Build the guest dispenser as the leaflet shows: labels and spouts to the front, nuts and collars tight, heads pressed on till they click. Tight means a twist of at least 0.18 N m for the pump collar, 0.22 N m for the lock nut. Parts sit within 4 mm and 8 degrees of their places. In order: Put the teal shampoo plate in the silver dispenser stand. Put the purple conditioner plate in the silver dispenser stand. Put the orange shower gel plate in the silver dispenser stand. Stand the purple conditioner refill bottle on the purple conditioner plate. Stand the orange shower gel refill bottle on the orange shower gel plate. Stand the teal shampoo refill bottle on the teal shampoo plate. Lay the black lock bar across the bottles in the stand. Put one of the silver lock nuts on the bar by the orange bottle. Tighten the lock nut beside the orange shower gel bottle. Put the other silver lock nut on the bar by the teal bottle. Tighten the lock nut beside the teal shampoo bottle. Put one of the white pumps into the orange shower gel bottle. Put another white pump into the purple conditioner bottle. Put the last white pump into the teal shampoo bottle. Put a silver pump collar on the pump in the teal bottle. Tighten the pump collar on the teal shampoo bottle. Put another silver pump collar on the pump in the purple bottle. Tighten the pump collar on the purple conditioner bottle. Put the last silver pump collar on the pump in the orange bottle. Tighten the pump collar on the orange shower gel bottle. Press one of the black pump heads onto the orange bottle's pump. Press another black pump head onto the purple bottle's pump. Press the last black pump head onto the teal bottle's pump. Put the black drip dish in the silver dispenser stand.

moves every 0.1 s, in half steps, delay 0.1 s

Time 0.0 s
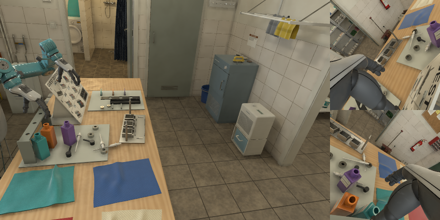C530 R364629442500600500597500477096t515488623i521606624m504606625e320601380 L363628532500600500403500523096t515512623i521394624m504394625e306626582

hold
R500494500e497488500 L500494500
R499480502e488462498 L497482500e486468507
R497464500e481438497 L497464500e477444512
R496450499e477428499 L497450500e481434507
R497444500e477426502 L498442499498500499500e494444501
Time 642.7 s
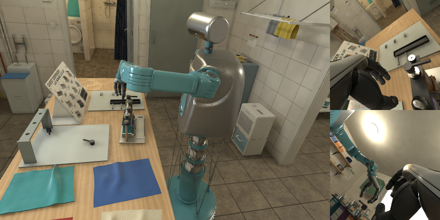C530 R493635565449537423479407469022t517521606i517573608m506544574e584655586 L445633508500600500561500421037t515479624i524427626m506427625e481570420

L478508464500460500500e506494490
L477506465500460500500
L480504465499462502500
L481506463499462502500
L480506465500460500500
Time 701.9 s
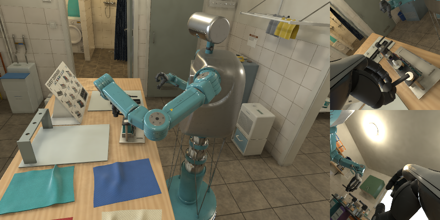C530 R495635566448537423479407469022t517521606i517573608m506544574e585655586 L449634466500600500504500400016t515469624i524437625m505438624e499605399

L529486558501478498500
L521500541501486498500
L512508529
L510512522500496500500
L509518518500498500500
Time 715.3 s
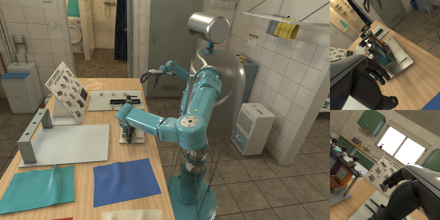C530 R480641576461586468418452469082t515500625i521596627m504597625e580647607 L467655443501600500522500402037t515480624i524427625m506427625e527596378

R476508514515522473500t500501499i500495499m500495500
R476508514515520473500t500502499m500495500
R475506511515520473500t500503500i501495499
R474508509515520473500t500505500i500498499m500495500
R472508508515522473500i500497500
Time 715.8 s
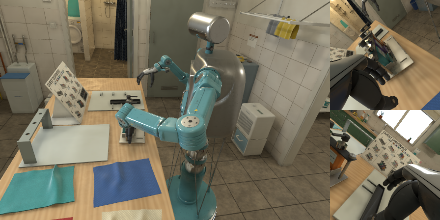C530 R474643580480597486404477482070t515504624i521590626m504589625e563645612 L467655443501600500522500402037t515480624i524427625m506427625e527596378

R474510507515522473500t500504500i500496500m500496500
R473510504512522476500t500504500i500495500
R473512504511524481500t500504500m500497500
R473512504507530488500t499500500i500501500m500499500
R473514501504534495500t500504500i500498500m500497500
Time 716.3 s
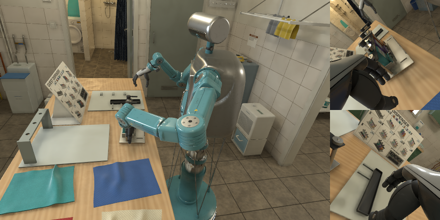C530 R468646583500600499400500502060t515510624i521585625m504584625e544642611 L467655443501600500522500402037t515480624i524427625m506427625e527596378

R474516499500536500500t500501500
R473516498500536500500t500502500i500499500m500499500
R473516498500536500500t500506500i500496500m500498500
R473516495502536501500t500504500i500495500m500496500
R475518495502538501500t500504500
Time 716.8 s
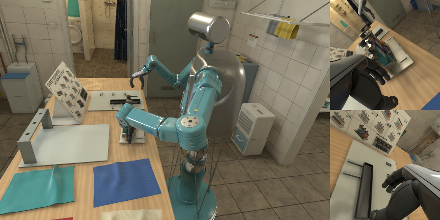C530 R460650582501600500406501535053t515514625i521582625m504581625e537643603 L467655443501600500522500402037t515480624i524427625m506427625e527596378

R477516494502538501500i500499500m500499500
R476514491500536500500t500506499i500497499m500498499
R475516489500536500500t500503500i500496500m500496500
R474516491500536500500i500497500m500498500
R474518494502538501500m500499500
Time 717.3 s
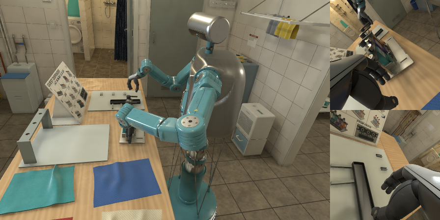C530 R454655580501600500423501564043t515519624i521576625m504576625e530644593 L467655443501600500522500402037t515480624i524427625m506427625e527596378

R474518494502538501500t500501500
R472520493500536500500t500505500i500497500m500498500
R475520492500536500500t500503500i500496500m500496500
R477524494500536500500t500503500i500498500m500499500
R474532491502536501500i500499500m500499500
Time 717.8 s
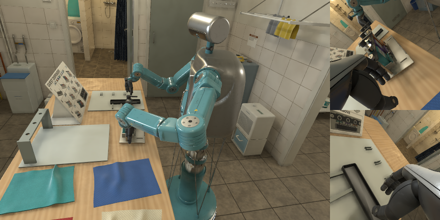C530 R447660579501600500450501586037t515522624i521573625m504574625e522642582 L467655443501600500522500402037t515480624i524427625m506427625e527596378

R473542488502536501500i500499500
R476544491500532500500t500505499i500496500m500498500
R481540495500528500500t500502500m500496500
R486530498500520503500t500503500i500499500m500499500
R493520499500514503500t500499500i500499500m500499500
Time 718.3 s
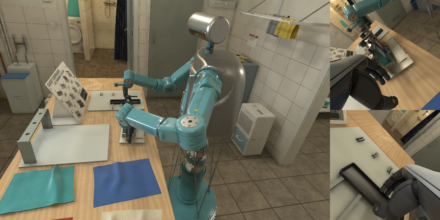C530 R441670577501600500477500597031t515525624i521569625m504571625e516638572 L467655443501600500522500402037t515480624i524427625m506427625e527596378

Rt500501500i500498500
R500502500500502500500t500505499i500495499m500498499
R500500500t500501500i500499500m499500500
Rt500498500i500502500m500498500
hold
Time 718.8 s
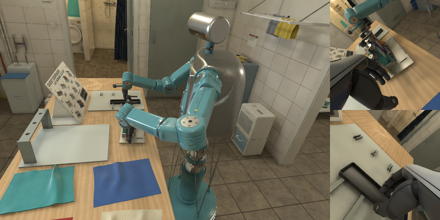C530 R440672577500600500481500598026t516527624i521567625m504571625e515638570 L467655443501600500522500402037t515480624i524427625m506427625e527596378

R500504500t500499500i501500500m500501500
R502512501t500505500i500496500m500501500
R500518503t500501500i500499500m500498500
R497522503t500501500m500499500
R496520502t500504499i500498499m500497499
